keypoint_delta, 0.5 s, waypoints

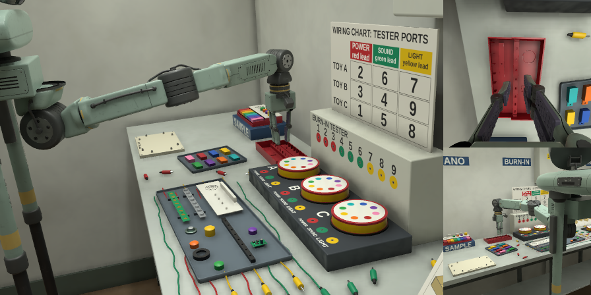R 155 450 1427, -1 100 0, -97 -1 -25, 25. Base. Camera 522, -3 31 95, 100 9 0

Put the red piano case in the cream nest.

R501548503503500498502501500
